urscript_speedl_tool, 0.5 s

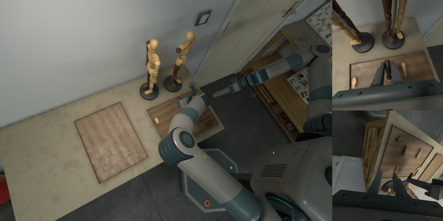R 449 894 464, -54 84 -2, -68 -46 -57, 37. L 219 931 428, -20 89 42, 90 0 43, 21. Base. Camera 1028, 13 93 35, 99 -14 0

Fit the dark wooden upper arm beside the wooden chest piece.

speedl(in_tool([0.000, 0.001, 0.000, 0.00, 0.00, 0.00]), a=5) # right
rq_move(181) # right
speedl(in_tool([0.160, -0.096, -0.104, -0.52, 0.42, 0.49]), a=5) # left
rq_move(252) # left
set_base([0.000, 0.000, 0.000])
